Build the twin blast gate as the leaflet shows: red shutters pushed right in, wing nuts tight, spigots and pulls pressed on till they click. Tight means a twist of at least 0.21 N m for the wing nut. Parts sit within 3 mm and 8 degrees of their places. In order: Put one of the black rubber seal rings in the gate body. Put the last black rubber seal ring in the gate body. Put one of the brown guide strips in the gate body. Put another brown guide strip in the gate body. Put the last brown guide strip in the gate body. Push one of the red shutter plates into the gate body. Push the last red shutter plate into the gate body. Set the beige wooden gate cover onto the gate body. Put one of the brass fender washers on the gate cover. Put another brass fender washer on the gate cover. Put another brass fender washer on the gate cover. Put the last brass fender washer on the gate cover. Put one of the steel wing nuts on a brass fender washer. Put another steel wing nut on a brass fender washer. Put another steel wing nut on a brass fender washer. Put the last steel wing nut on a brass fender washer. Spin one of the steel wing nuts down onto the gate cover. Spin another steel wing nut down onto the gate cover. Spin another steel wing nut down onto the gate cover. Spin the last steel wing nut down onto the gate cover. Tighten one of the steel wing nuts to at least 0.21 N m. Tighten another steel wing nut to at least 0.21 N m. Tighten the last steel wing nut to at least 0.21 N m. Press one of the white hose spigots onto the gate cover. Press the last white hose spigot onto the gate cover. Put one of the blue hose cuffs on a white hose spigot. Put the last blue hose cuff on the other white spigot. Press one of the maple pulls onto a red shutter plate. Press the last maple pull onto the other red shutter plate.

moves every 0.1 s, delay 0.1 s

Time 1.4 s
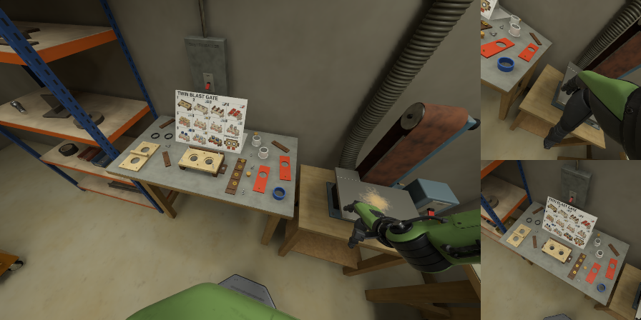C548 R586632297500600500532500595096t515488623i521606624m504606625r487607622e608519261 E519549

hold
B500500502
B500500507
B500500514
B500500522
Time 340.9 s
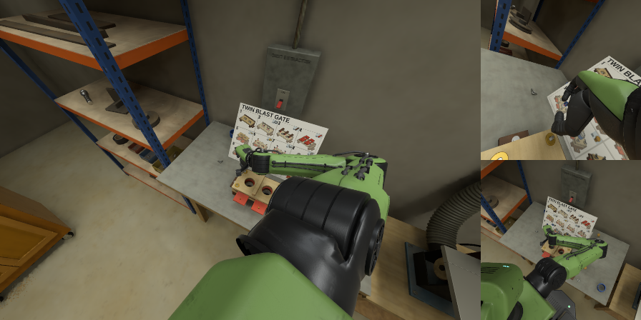C551 R498652369488597523466474591014t517527606i517567607m506543575r490540566e582593312 E451552

R487512523498513500500
R485512522497511500500
R483511521496509500500
R481510519495508499500
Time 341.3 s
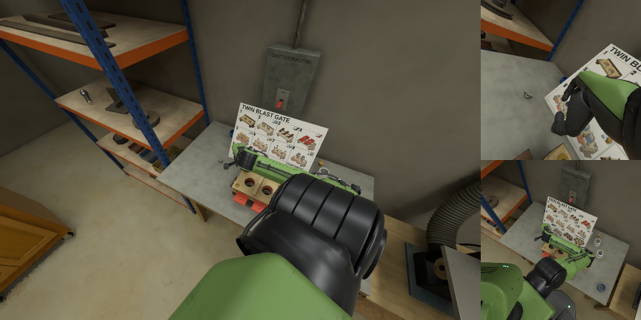C551 R493658378491597521484477596014t517527606i517567607m506543575r490540566e567614306 E451552

R480509517494507498500
R479508516494505498500
R479506514494503498500
R478505512493503497500
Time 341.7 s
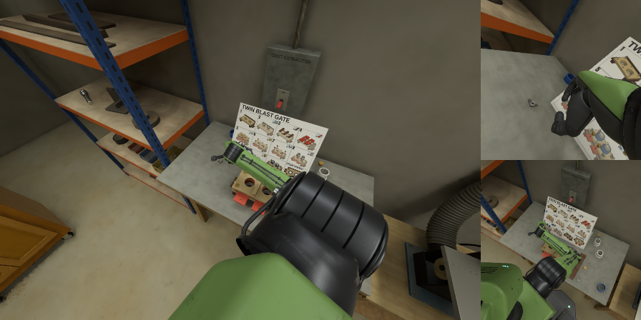C551 R484663385495599513492487599014t517527606i517567607m506543575r490540566e549623307 E451552

R478503511493502497500
R479502509494501498500
R483501507495500498500
R488500504497500499500
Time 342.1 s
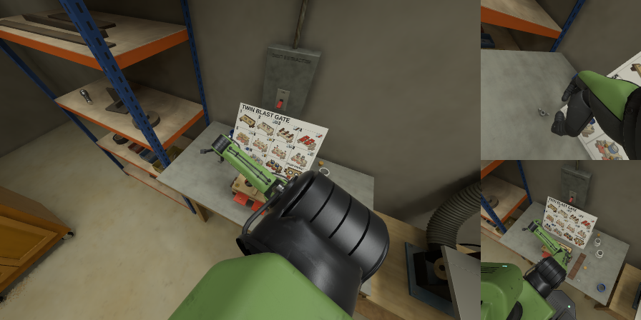C551 R475664389499600503494497600014t517527606i517567607m506543575r490540566e532625311 E451552

R494500502498500500500
hold
R500499500
hold
hold
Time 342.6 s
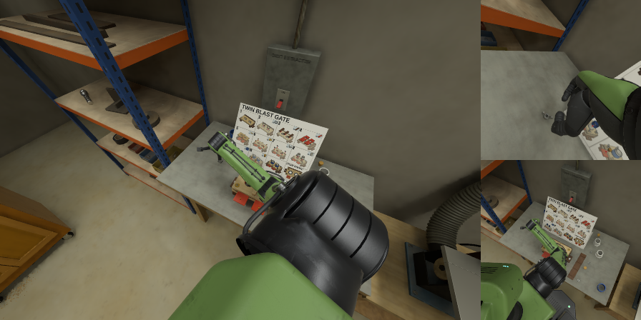C551 R472665389500600500494500600014t517527606i517567607m506543575r490540566e527624313 E451552

R500500500
R500503500
R500509500e501509500
R500517499e501518500
R500522500e501522500
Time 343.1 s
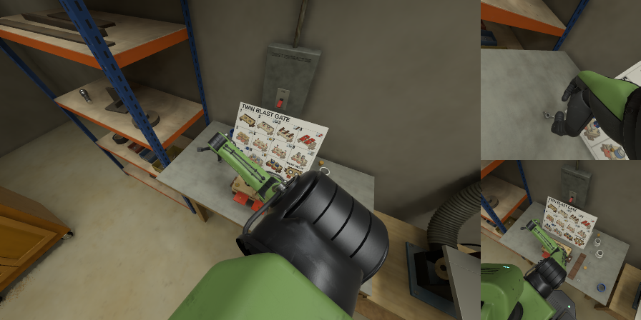C551 R472665389500600500494500600014t517527606i517567607m506543575r490540566e527623313 E451552

R500520500e500521500
R499514500e500517501
R500506500
hold
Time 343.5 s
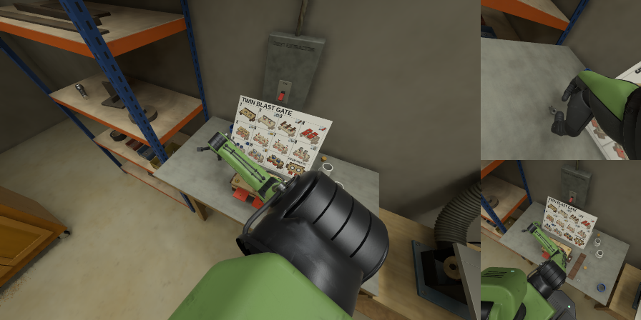C551 R472664389500600500494500600014t517527606i517567607m506543575r490540566e527624312 E451552

hold
hold
hold
R500503500e500504500
R499509499e500510500
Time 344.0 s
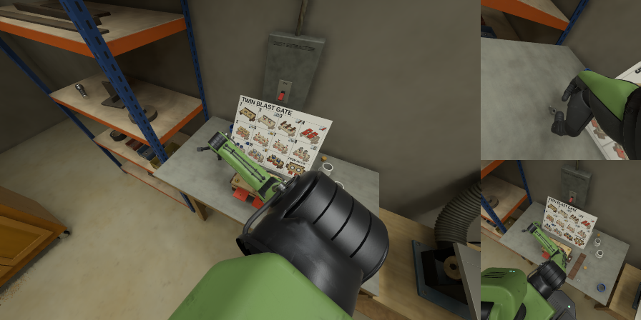C551 R472664389500600501494499600014t517527606i517567607m506543575r490540566e527624313 E451552

R500516499e500517500
R500517500e500518500
R500511501e500513500
hold
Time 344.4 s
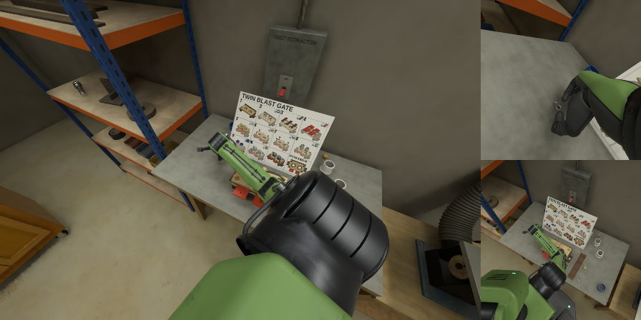C551 R473665389500600500494500600014t517527606i517567607m506543575r490540566e527624312 E451552

hold
R500500499
hold
hold
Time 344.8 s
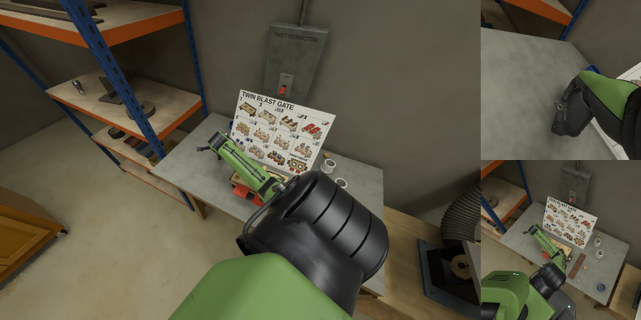C551 R472664389500600501494499600014t517527606i517567607m506543575r490540566e527624313 E451552

Rt500505500i500495500
hold
hold
Ri500495500
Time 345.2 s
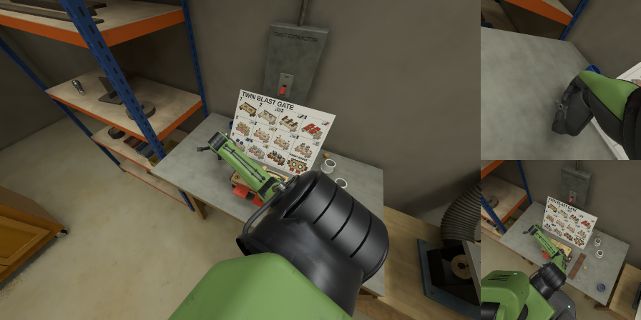C551 R472664389500600500494500600009t517530606i518564608m506543575r490540566e527624312 E451552

Rt500501500
Rt500501500i500495500
Rt500503500i500495500
Rt500503500i500495500
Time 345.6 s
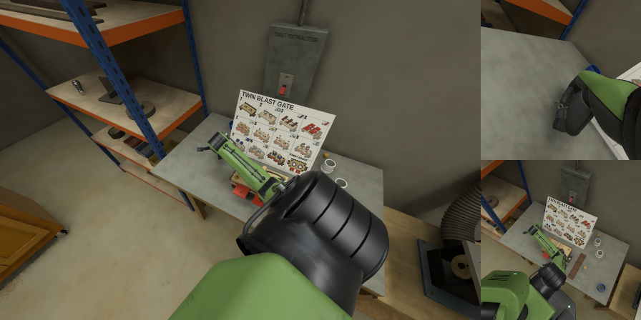C551 R472664389500600500494500600005t517532606i518560608m506543575r490540566e527624312 E451552

Rt500504500i500495500
Rt500500499i500498499m500500499r500500499
Rt501502498i501497497m500500497r500500497
Rt501503497i501496496
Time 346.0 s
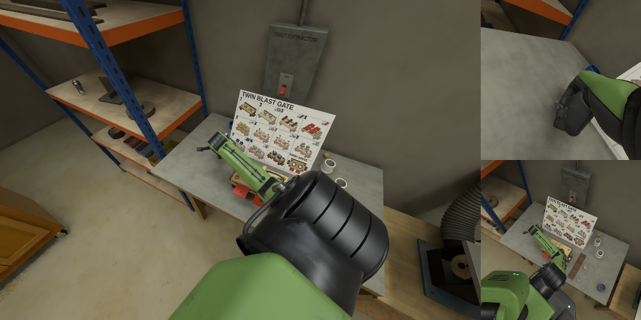C551 R472664389500600501494499600002t517533607i518557609m506543574r490540566e527624313 E451552

Rt501504498i501496498m500500497r500500497
Rm500500497r500500497
Ri501495498m500500497
Rt500504499m500500497r500500497
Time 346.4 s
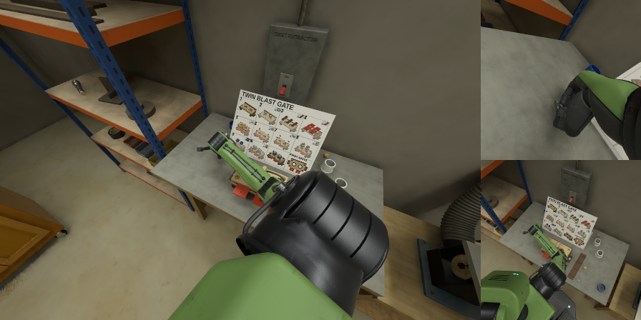C551 R472664389500600500494499600001t518534606i519557608m506544570r490540562e527624313 E451552

hold
Rm500500497r500501497
hold
Rt500504498m500500497r500501497
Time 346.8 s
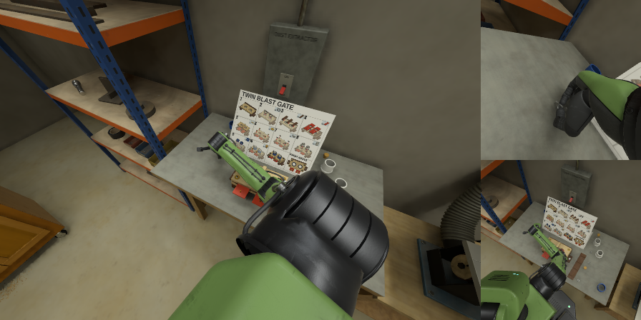C551 R472664389500600501494499600001t518534606i519557608m506544567r490541559e527624313 E451552

hold
Rm500501498r500501498
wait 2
R500498500
R500492500e500492500
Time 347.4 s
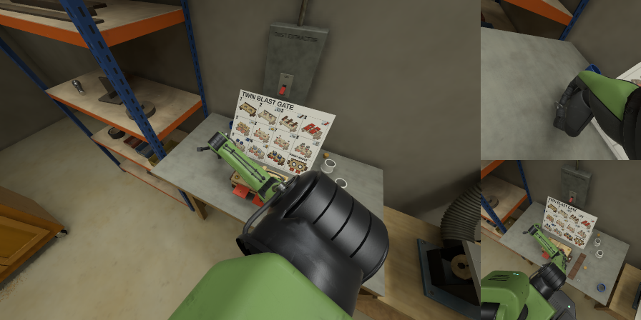C551 R472664389500600500494499600002t518534606i519557608m506545564r490542556e527624313 E451552

R500484501e500483500
R500479500e500478500
R500481499e500481500
R500489500e500489500
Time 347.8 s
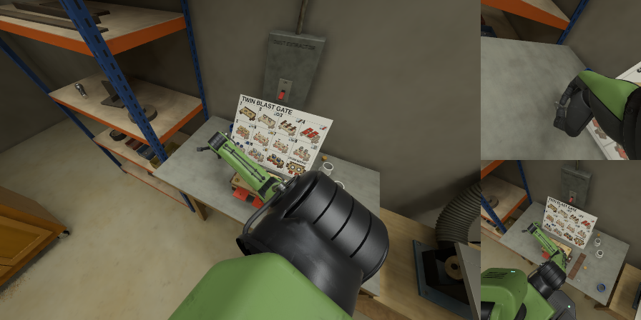C551 R472664389500600501494499600002t517534606i519557608m506545564r490542556e527625313 E451552

hold
hold
R500499500
hold
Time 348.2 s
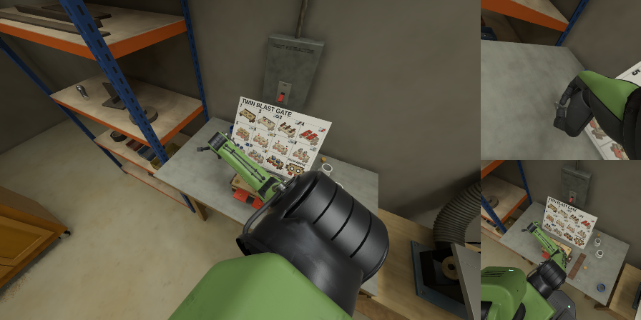C551 R472665389500600500494500600002t517534606i519557608m506545564r490542556e527624312 E451552

hold
R500497500
R500491500e500491500
R500482500500499500500e500482500
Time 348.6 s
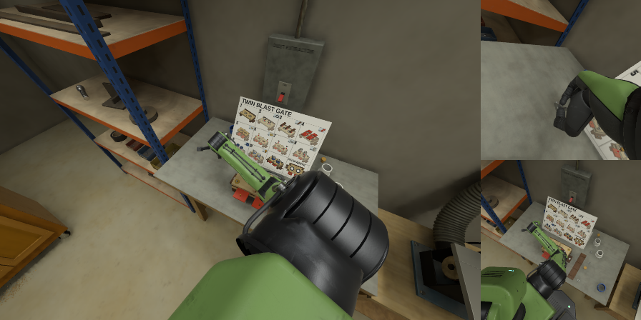C551 R472664389500600501494499600002t517534606i519557608m506545564r490542556e527624313 E451552

R500476500e500477500
R500476499500500500500e500477500
R500478500e500478500
R500485500e500482499
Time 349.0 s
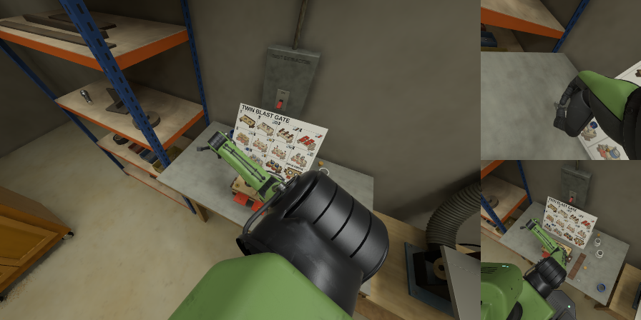C551 R472664389500600501493499600002t517534606i519557608m506545564r490542556e527625313 E451552

R500493500
hold
hold
hold
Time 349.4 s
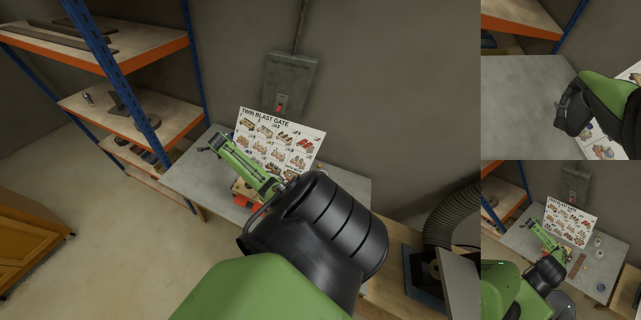C551 R472664389500600501493499600002t517534606i519557608m506545564r490542556e527624312 E451552

hold
B500500495
B500500484
B500500474
R501500500 B500500476
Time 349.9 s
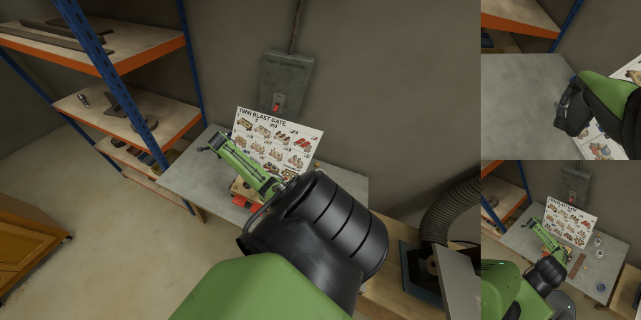C551 R473664389500600501493499600002t517534606i519557608m506545564r490542556e526624313 E451552

hold
hold
hold
hold
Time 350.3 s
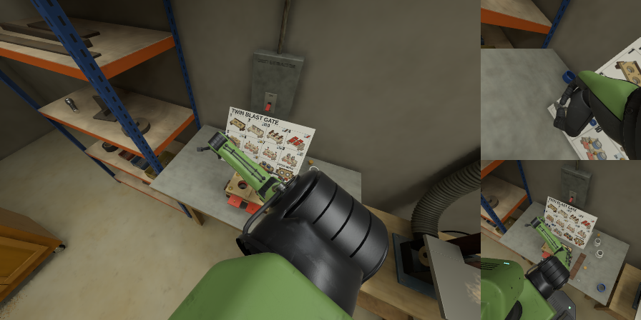C551 R472664389500600501493499600002t517534606i519557608m506545564r490542556e527624312 E451552

hold
hold
R504501499
R508503498501501500500
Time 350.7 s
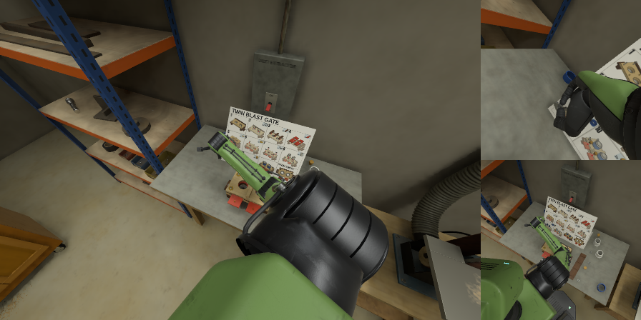C551 R472664389500600501494499600002t517534606i519557608m506545564r490542556e527624312 E451552

R514504497502502500500
R519505495503502501500
R523506494504502501500
R526505493504502500500
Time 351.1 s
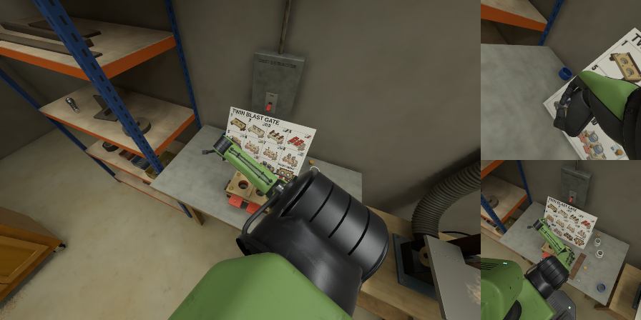C551 R479666388499600504496496600002t517534606i519557608m506545564r490542556e533625311 E451552

R527504492504501500500
R527504492504500500500
R526503492505499500500
R526502492505498500500
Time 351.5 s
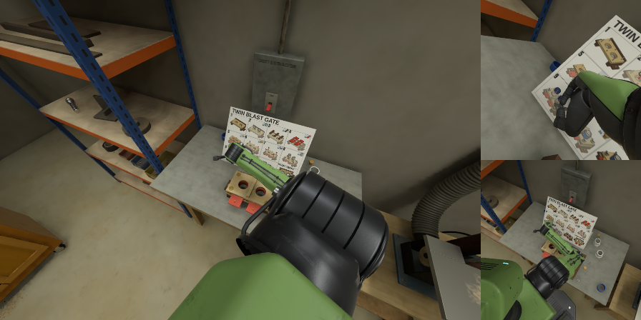C551 R491668385499599510497490599002t517534606i519557608m506545564r490542556e547623308 E451552

R526500491505496500500
R527499490505495500500
R526499489504493499500
R525499488503491499500
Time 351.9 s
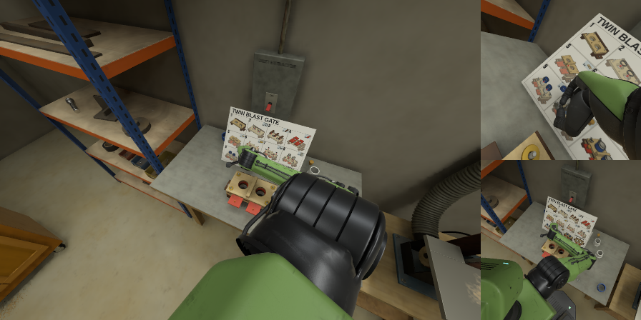C551 R502668382498598517491483598001t517534606i519557608m506545564r490542556e563617305 E451552

R523498487503488499500
R521497486501486499500
R515495487500485498500
R510494489499484498500
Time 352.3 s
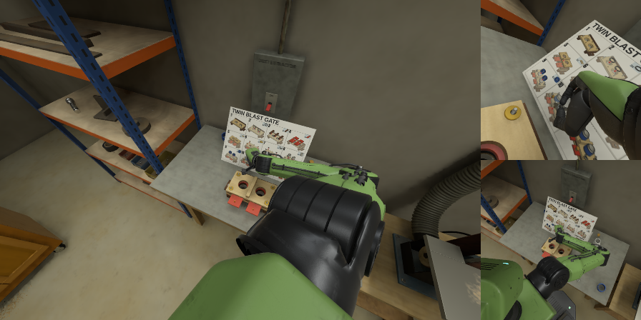C551 R511667377497598520473480594001t517534606i519557608m506545564r490542556e579602307 E451552

R505495490499484498500
R501495490498484498500
R499494492498484498500
R497493493497484498500
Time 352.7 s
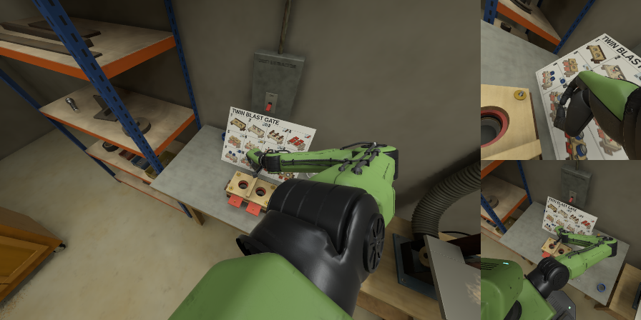C551 R513664372495598518450482585001t517534606i519557608m506545564r490542556e585586314 E451552

R495493493497485498500t502504499i501495497m500501499r500501500
R492493492497485498500
R490492493497484498500
R489491495497484498500
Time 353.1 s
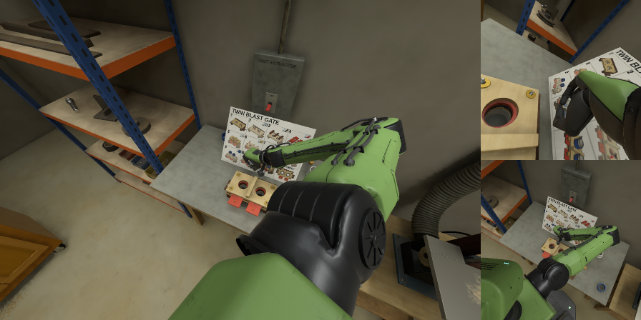C551 R510661369494599513432487572002t519534607i519556608m506545563r490543556e584572323 E451552

R489491495497485498500
R488492494497485498500
R488492493497484498500
R488492493497484497500
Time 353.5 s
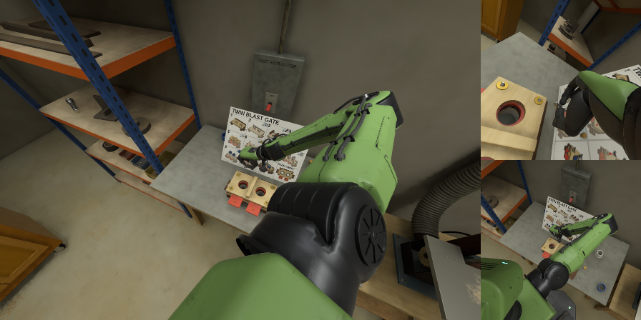C551 R505658367495600507417492555002t519534607i519556608m506546563r490543556e577561331 E451552

R487491494498484497500
R486490495498485498500
R487491494497486498500
R489492494497488498500
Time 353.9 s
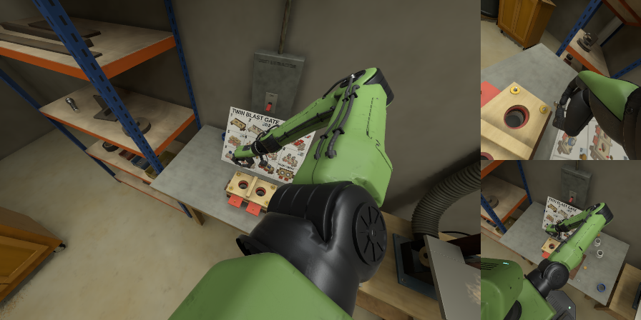C551 R500654364497600503406497534002t519534607i519556608m506546563r490543556e569552338 E451552

R491493495498490498500t499504498
R494495496499493498500
R497498498499496499500
hold
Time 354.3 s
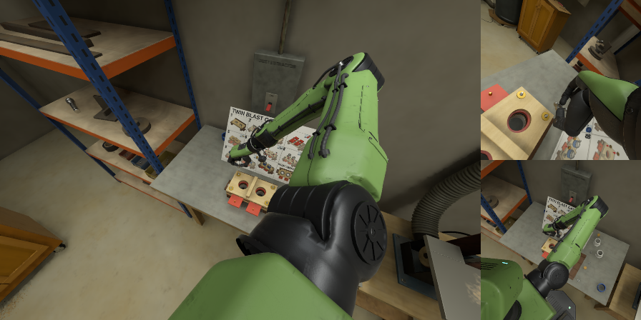C551 R496652362500600500402500522002t518534607i519556608m506546563r490543556e562546342 E451552

hold
hold
R500502500
R500509500e501509499
R500517500e501518500
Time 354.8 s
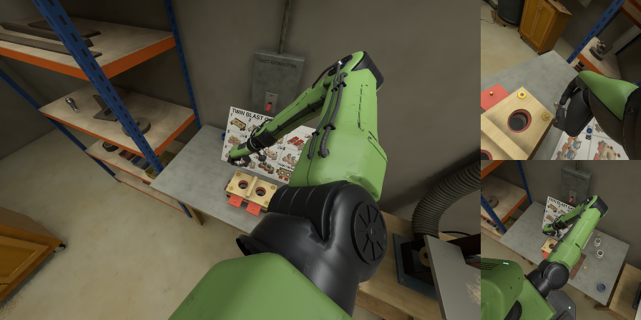C551 R496652362500600500402500521002t518534607i519556608m506546563r490543556e561546342 E451552

R500522500e501522500
R499522500e500522500
R499518500e500518500
R499509500e500510500
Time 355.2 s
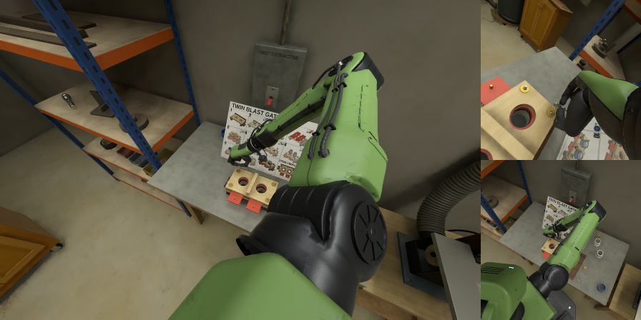C551 R497652362500600500402500521002t518534607i519556608m506546563r490543556e561547342 E451552

hold
hold
Rt501505497i500496498
hold
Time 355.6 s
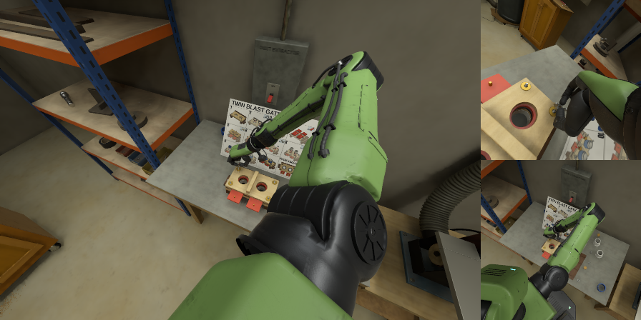C551 R496652362500600500402500521002t518534607i519556608m506546563r490543556e561546342 E451552

hold
R500501500499500498500
R500501500498500497500
R500501500498500496500
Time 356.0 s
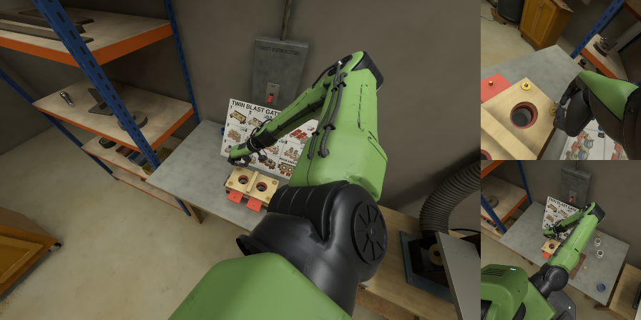C551 R496652362501600499402501521002t518534606i518556608m506546563r490543556e560545343 E451552

R500502501498500495500
R499502501498500495500
R498502501498500496500
R498502500498500496500
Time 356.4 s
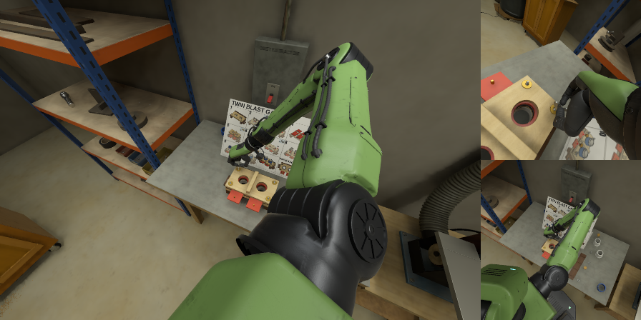C551 R497653362507600496403508521002t518534606i518556608m506546563r490543556e554542345 E451552

R498502499498500495500
hold
R499500500499500499500
hold
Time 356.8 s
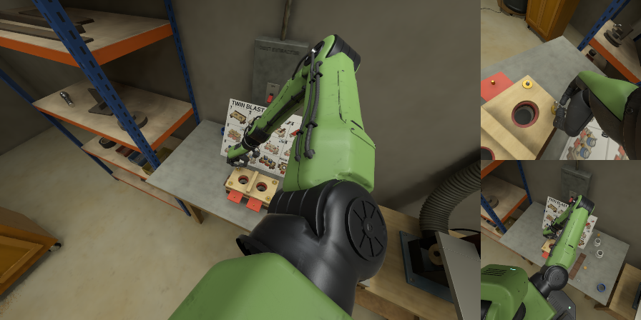C551 R496653362513599494403514521002t518534606i518556608m506546563r490543556e548540347 E451552

hold
hold
hold
hold
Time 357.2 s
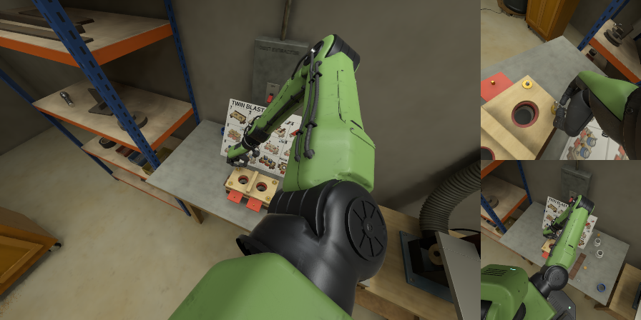C551 R496653362513599493403514521002t518534606i518556608m506546563r490543556e547540347 E451552

R500501500
hold
hold
hold
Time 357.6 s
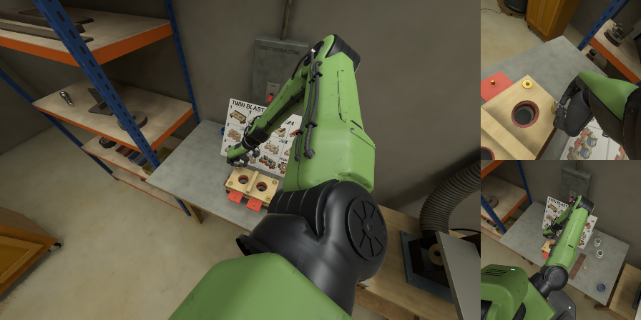C551 R496653362513599493403514521002t518534606i518556608m506546563r490543556e547540347 E451552

hold
R500503499
R500505500
R500504500
hold
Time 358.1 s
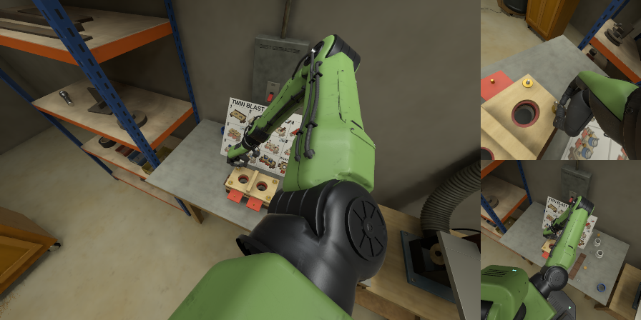C551 R496653362513599493403514521002t518534606i518557608m506546563r490543556e548539347 E451552

hold
hold
hold
R500502500
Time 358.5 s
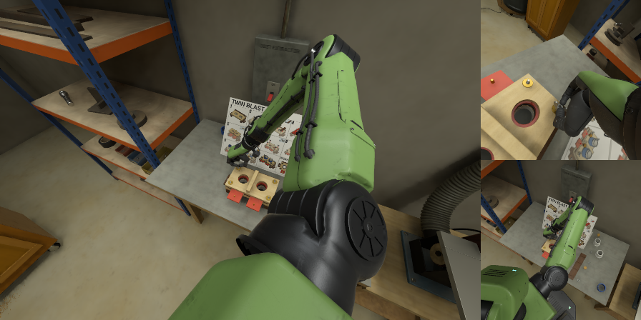C551 R496653362513599493403514521002t518534606i518557608m506546563r490543556e547540347 E451552

R500503500
hold
Rt499504498i501495498
hold
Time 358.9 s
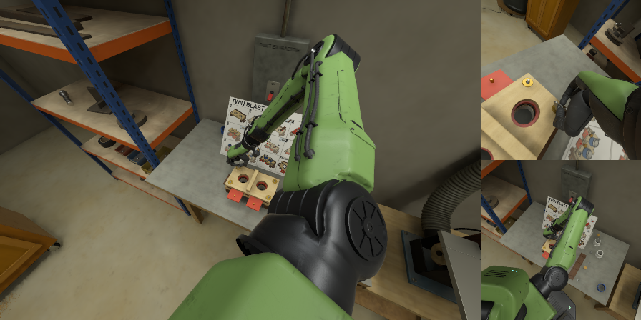C551 R496653362513599493403514521002t518534606i518557608m506546563r490543556e547540347 E451552

hold
R500500499500504501500
R500501499499508502500
R501501499499509502500
R501501499499509502500
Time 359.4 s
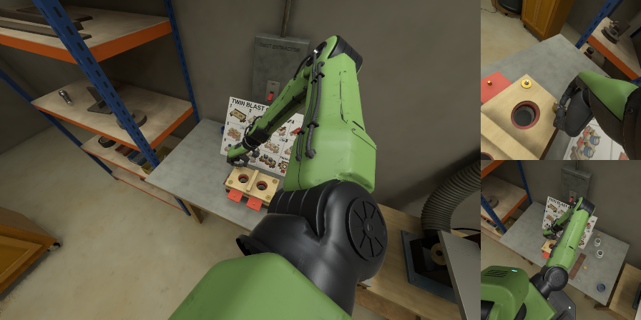C551 R496653362511599492404513526002t518534606i519557608m506545563r490543556e549540347 E451552

R501501500500510502500
R501501500500510502500
R501501500500510502500
R501501500501509502500
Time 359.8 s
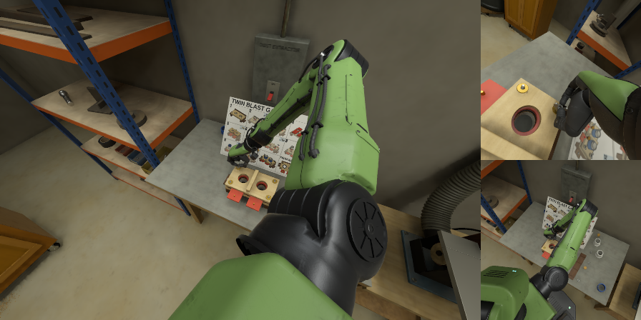C551 R496653362507599490408510539002t517534606i519557608m506545563r490543556e553542346 E451552

R501501499502509502500
R501501499502510501500
R501501499502510500500
R500501499502510500500
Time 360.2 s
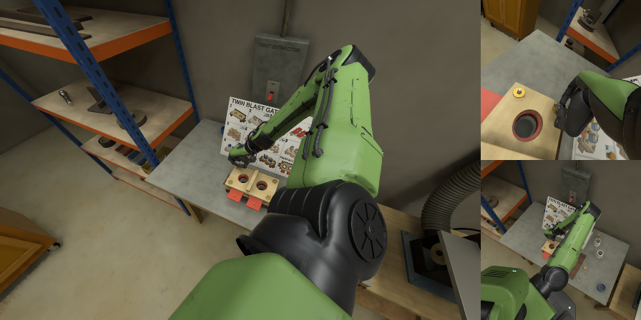C551 R496653362503600492414507551002t516534606i519557608m506545563r490543556e556543345 E451552

R501501499502510500500
R501501499501510499500
R501501500500509499500
R501501500500509500500
